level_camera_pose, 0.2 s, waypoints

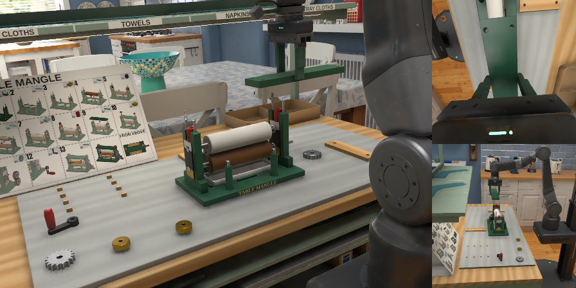R 166 161 967, 0 100 0, -50 0 87, 58. Base. Camera 1184, -2 32 95, 100 7 0
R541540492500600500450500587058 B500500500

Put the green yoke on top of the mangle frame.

R531540485500600500451500587048
